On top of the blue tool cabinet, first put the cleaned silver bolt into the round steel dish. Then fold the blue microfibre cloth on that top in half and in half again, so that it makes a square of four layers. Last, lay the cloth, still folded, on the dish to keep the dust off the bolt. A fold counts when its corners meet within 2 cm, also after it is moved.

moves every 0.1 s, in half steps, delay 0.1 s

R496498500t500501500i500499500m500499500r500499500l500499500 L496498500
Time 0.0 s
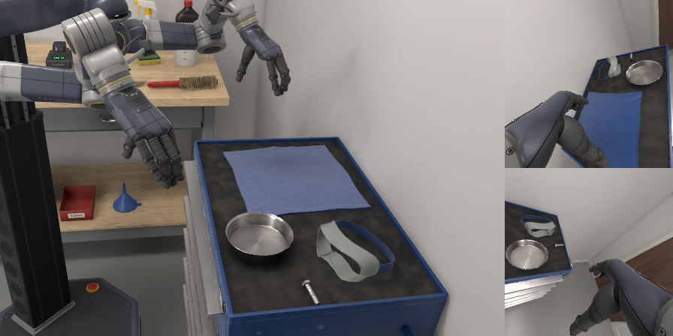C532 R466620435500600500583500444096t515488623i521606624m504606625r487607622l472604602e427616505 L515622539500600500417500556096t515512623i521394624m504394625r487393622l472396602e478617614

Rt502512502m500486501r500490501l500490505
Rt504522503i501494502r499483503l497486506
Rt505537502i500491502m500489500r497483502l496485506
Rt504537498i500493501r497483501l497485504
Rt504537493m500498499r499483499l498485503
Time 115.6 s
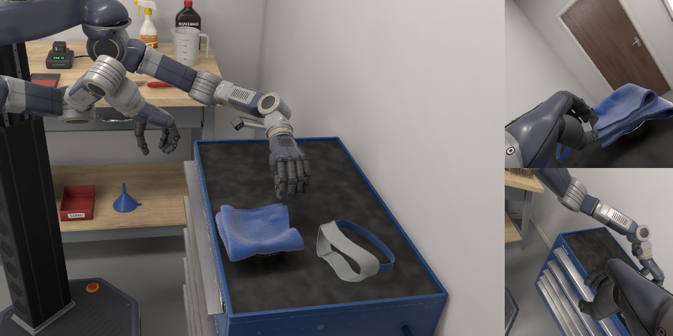C532 R454656511500600500581500559029t515525625i521568625m504569625r488569621l473570609e398647543 L531664481507583444485556582021t515471625i521435626m504435626r487434622l472432609e478651590

hold
hold
hold
hold
L504504500
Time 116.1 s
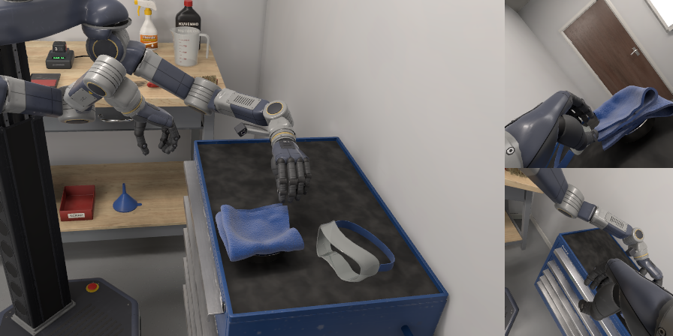C532 R454656511500600500581500559029t515525625i521568625m504569625r488569621l473570609e398647543 L532665480507579438490562578021t515471625i521435626m504435626r487434622l472432609e476655588

L510510501
L508512501
L504514500
L500516498
L496516498
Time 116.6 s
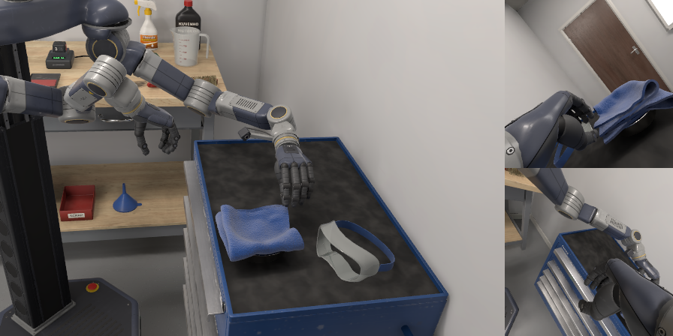C532 R454656511500600500581500559029t515525625i521568625m504569625r488569621l473570609e398647543 L534668480507579439490562578021t515471625i521435626m504435626r487434622l472432609e476655586

L495512492
L497506486
L496502482
L495498484
L495498490
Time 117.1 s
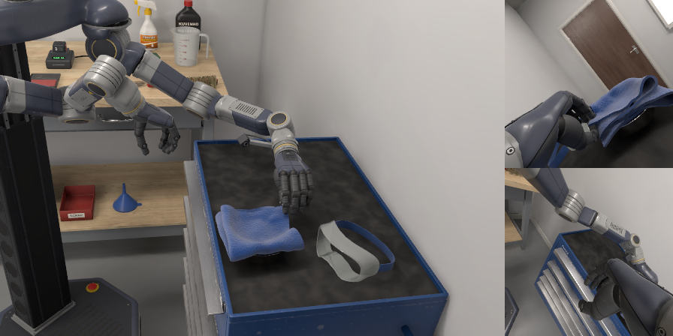C532 R454656511500600500581500559029t515525625i521568625m504569625r488569621l473570609e398647543 L534671477507579439490562578021t515471625i521435626m504435626r487434622l472432609e476656583

hold
L496498500
hold
Lt500494500i500505500m500505500r500504500l500504500
L496496500i500506500m500506500r500505500l500505500
L494496499t500494500i500506500m500506500r500505500l500505500
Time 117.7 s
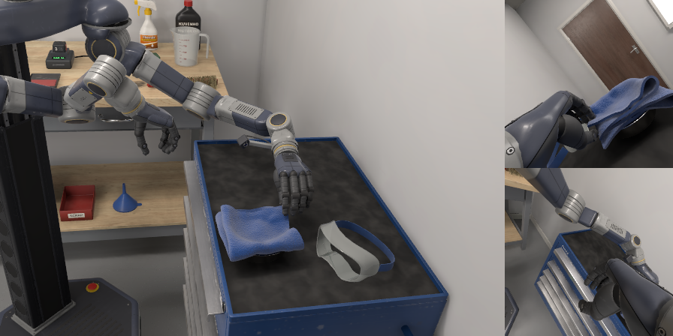C532 R454656511500600500581500559029t515525625i521568625m504569625r488569621l473570609e398647543 L534671477507579439490562578016t515468625i521437626m504437626r487437622l472435609e476656582

L492498499t500494500i500506500m500506500r500505500l500505500
L492498501t500494500i500506500m500506500r500505500l500505500
Lt500494499i500507499m500507499r500505500l500505500
L496498500t500494499i500507499m500507499r500505500l500505500
Lt501493500i500507499m500506500r500505500l501505500
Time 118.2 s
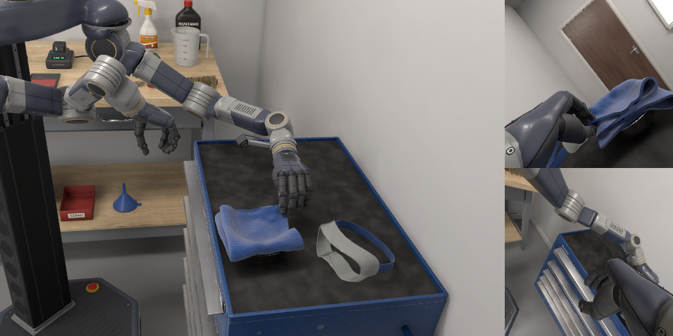C532 R454656511500600500581500559029t515525625i521568625m504569625r488569621l473570609e398647543 L533671477507579439490562578000t514461625i521445626m504448626r487445622l472443609e476657583

Li500507499m500505500r500506500l501505500
Li499505499m500501500r500506500l500506500
Lt502480493i498514495m501506497
Lt504465485i497522491m501509495
Lt506455476i496527487m501512494
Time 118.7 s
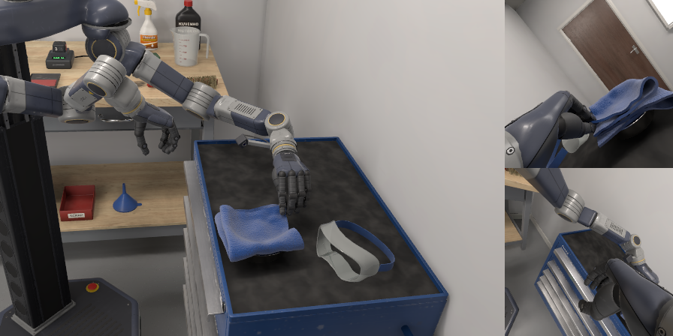C532 R454656511500600500581500559029t515525625i521568625m504569625r488569621l473570609e398647543 L533671477507579439490562578000t515459626i522447626m504453625r487453622l472451609e476657583

hold
Lm501508495
L496492502e504492504
L493486505
L493486507
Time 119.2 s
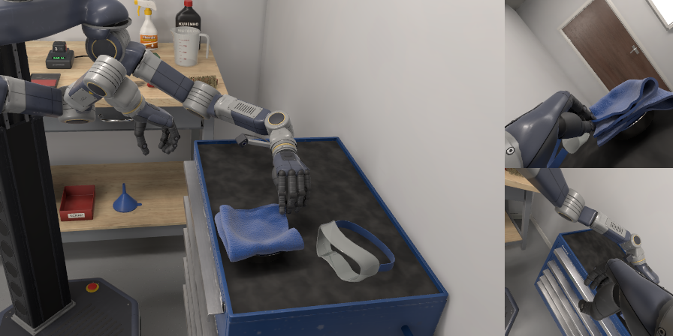C532 R454656511500600500581500559029t515525625i521568625m504569625r488569621l473570609e398647543 L533670477507579439490562578000t515457625i523447627m504457623r487453622l472451609e476656584

L491490509
L487494511
L487496511
hold
L494498501
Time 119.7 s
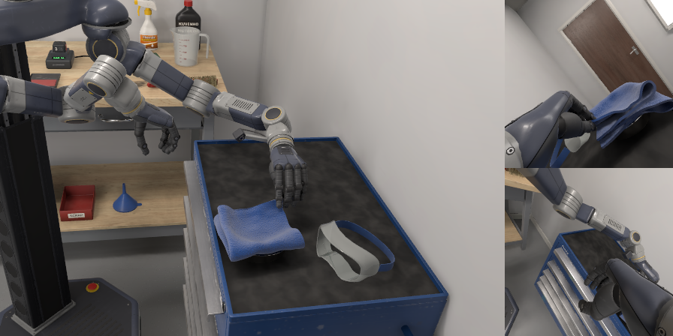C532 R454656511500600500581500559029t515525625i521568625m504569625r488569621l473570609e398647543 L531668480507579439490562578000t515457625i523447627m504457623r487453622l472451609e475656587

hold
hold
L498494502
L498488504
L497486506
L497488508
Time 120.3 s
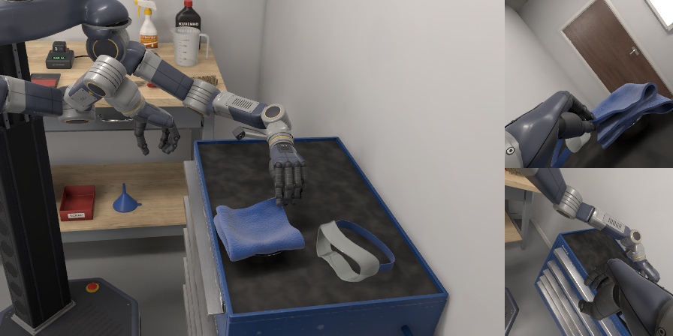C532 R454656511500600500581500559029t515525625i521568625m504569625r488569621l473570609e398647543 L531667480507579439490562578000t515457625i523447627m504457623r487453622l472451609e475656588

L497492510
L495496510
L495498506
hold
hold
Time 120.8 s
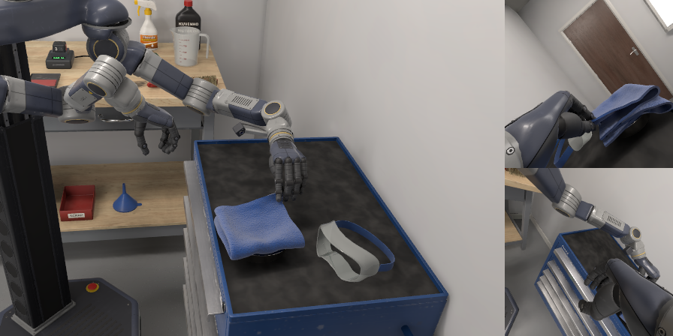C532 R454656511500600500581500559029t515525625i521568625m504569625r488569621l473570609e398647543 L531666482507579439490562578000t515457625i523447627m504457623r487453622l472451609e475656589

hold
L492498503
L487496507
L487496511
L487496509
L490498505
hold
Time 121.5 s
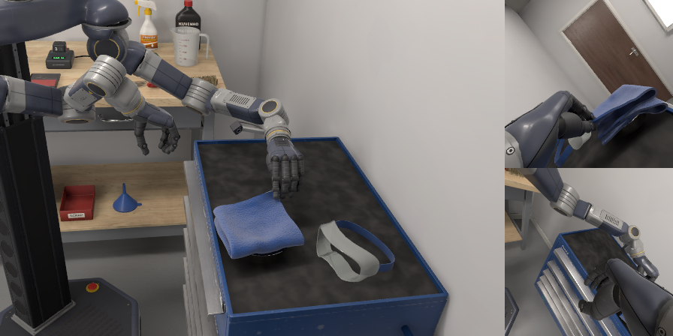C532 R454656511500600500581500559029t515525625i521568625m504569625r488569621l473570609e398647543 L529666484507579439490562578000t515457625i523447627m504457623r487453622l472451609e474657592

hold
hold
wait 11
L498502500
L498508500
L496510502
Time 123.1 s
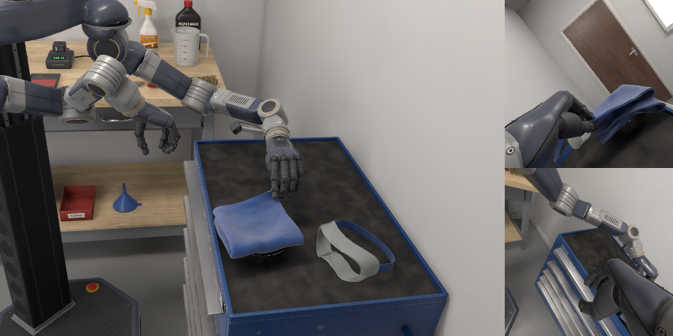C532 R454656511500600500581500559029t515525625i521568625m504569625r488569621l473570609e398647543 L528666485507579439490562578000t515457625i523447627m504457623r487453622l472451609e474657592

L496508502e500502502
L496504502e502498502
hold
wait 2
Lt505460479m501506496
Lt504468485i496521491m500501498r500497500l500497500
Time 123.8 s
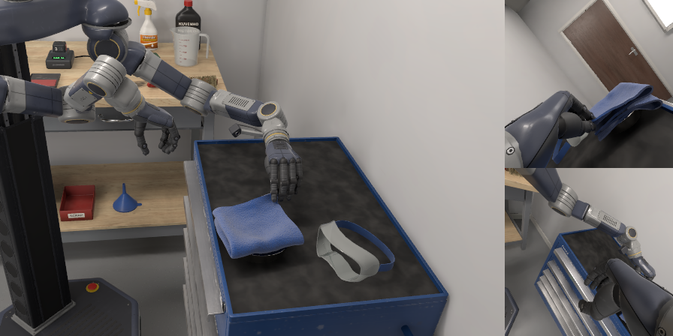C532 R454656511500600500581500559029t515525625i521568625m504569625r488569621l473570609e398647543 L528668485507579439490562578000t515457625i523447627m504457623r487453622l472451609e473658593

Lt501491495i498503498m500493500r500492500l499492501
Lt500510499i499491499m499480503r499484500l499485501
Lt500514499i498488499m500482502r500488500l500485500
Lt501518499i498488498r501491500l501491499
Lt500510500i499494499m501494500r501495500l501495499
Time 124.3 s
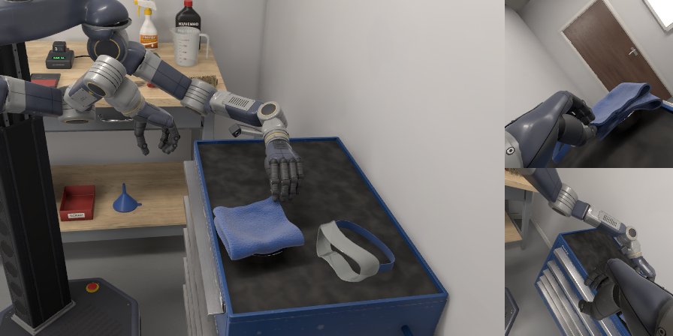C532 R454656511500600500581500559029t515525625i521568625m504569625r488569621l473570609e398647543 L528668485507579439490562578013t515466624i521437626m504439625r487438622l472435610e473658593

Lt500503500i500499500
Lm500498500
L495496512
L494494528i500501500
L493492536
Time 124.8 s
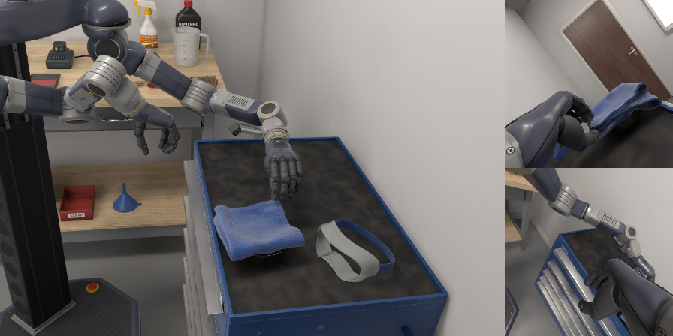C532 R454656511500600500581500559029t515525625i521568625m504569625r488569621l473570609e398647543 L528668487507579439490562578023t515472624i521434625m504435625r488434622l472432609e473658593

L491486533
L493480530
L494472524
L494468520
L494468520e502484518
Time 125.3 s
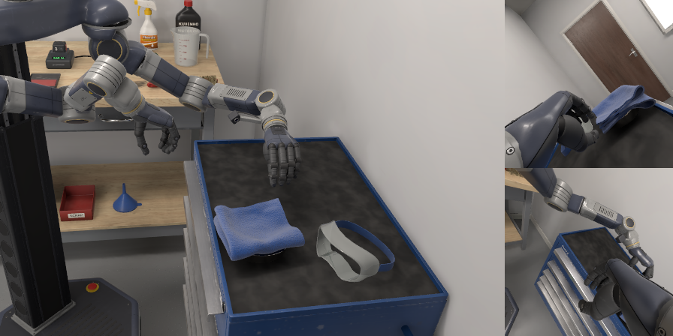C532 R454656511500600500581500559029t515525625i521568625m504569625r488569621l473570609e398647543 L527663495507579439490562578022t515472624i521435625m504435625r488434622l472432609e471658599

L495478514
hold
hold
L498498498
hold
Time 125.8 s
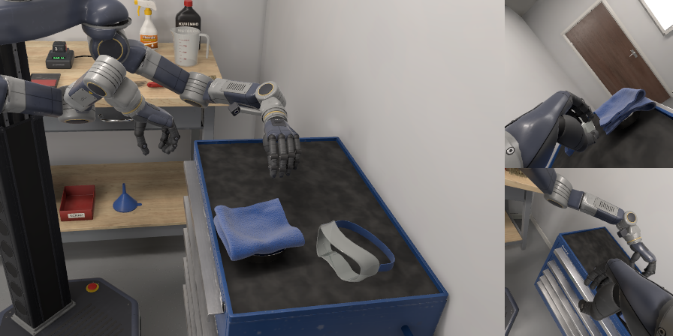C532 R454656511500600500581500559029t515525625i521568625m504569625r488569621l473570609e398647543 L527660498507579439490562578022t515472624i521435625m504435625r488434622l472432609e471656602

hold
L498502476
L502506452
L503506440
L503508442
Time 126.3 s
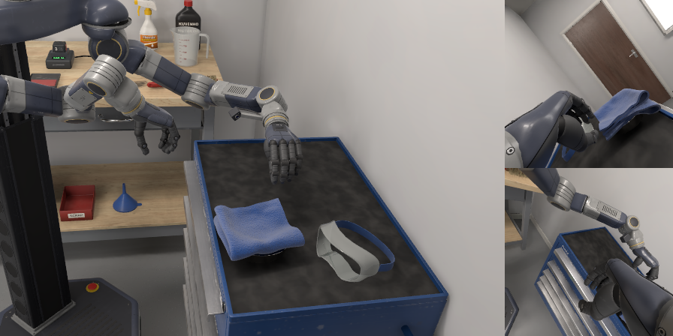C532 R454656511500600500581500559029t515525625i521568625m504569625r488569621l473570609e398647543 L528661491507579439490562578022t515472624i521435625m504435625r488434622l472432609e473656598

L502514454
L501520470
L497522484
L496522496e496508496
L498522500e496508498
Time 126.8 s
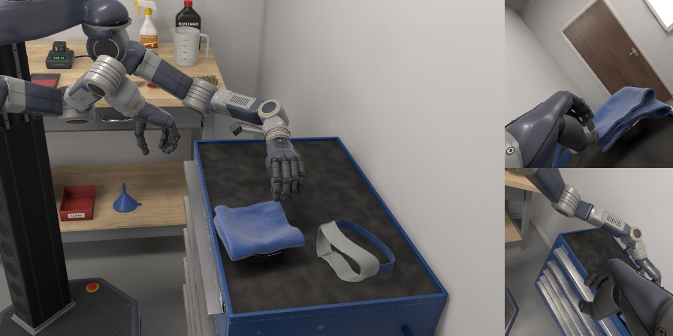C532 R454656511500600500581500559029t515525625i521568625m504569625r488569621l473570609e398647543 L528666482507579439490562578022t515472624i521435625m504435625r488434622l472432609e475656590

L498522500e494508497
L496512500
L496502500
hold
hold
L496482502
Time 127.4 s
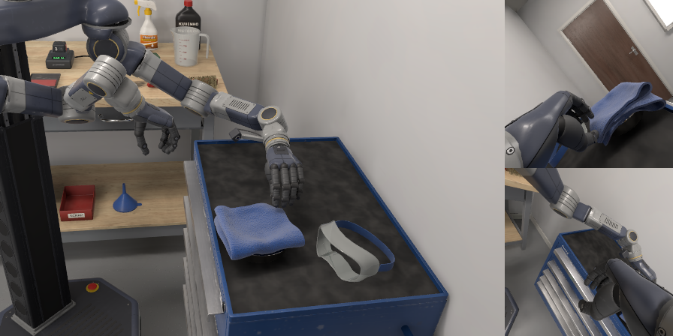C532 R454656511500600500581500559029t515525625i521568625m504569625r488569621l473570609e398647543 L528670482507579439490562578022t515472624i521435625m504435625r488434622l472432609e474658590

L496468504
L495460510
L494462520
L493466538
L491472553
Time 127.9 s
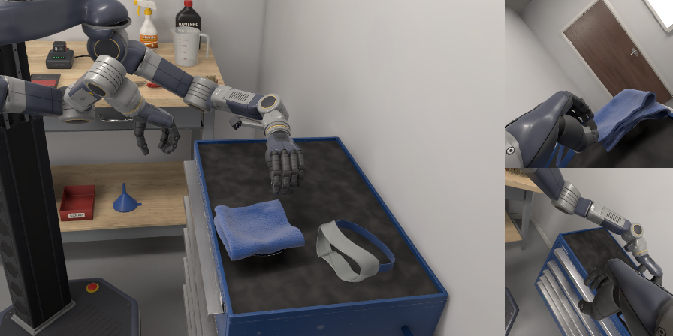C532 R454656511500600500581500559029t515525625i521568625m504569625r488569621l473570609e398647543 L528661485507579439490562578022t515472624i521435625m504435625r488434622l472432609e475655593

L491474559e488498543
L491478553e489496539
L493486532
L495496510
hold
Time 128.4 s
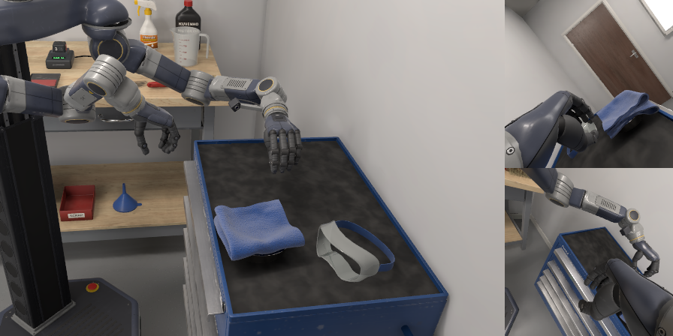C532 R454656511500600500581500559029t515525625i521568625m504569625r488569621l473570609e398647543 L527656498507579439490562578022t515472624i521435625m504435625r488434622l472432609e472655602

hold
hold
hold
hold
hold
hold
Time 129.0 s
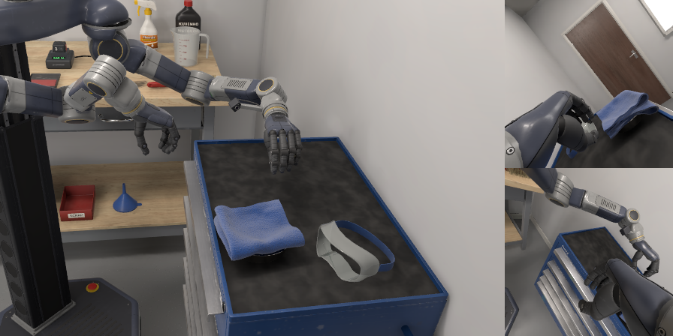C532 R454656511500600500581500559029t515525625i521568625m504569625r488569621l473570609e398647543 L527657498507579439490562578022t515472624i521435625m504435625r488434622l472432609e472655602

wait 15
L494486520506498501500t500505500i500495500m500495500r500495500l500495500
L492474541514496501500t500513500i500487500m500487500r500486500l500487500
L493466556518496502500t500518500i500482500m500484500r500487500l500485500
L491462561520496504500m500487500r500487500l501489500e502450544
L490460563520496504500t500507500e502444544
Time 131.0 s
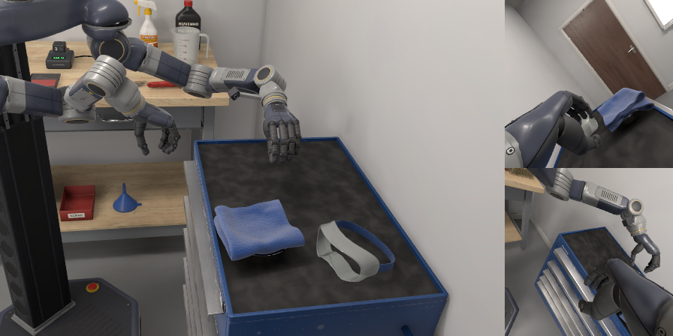C532 R454656511500600500581500559029t515525625i521568625m504569625r488569621l473570609e398647543 L527652505508584446488555583046t515484624i521422625m504423625r488423622l472420609e472650608

L490462563520496504500l500497500
L491466555520496504500
L494470546516496503500
L496482526510498501500
hold
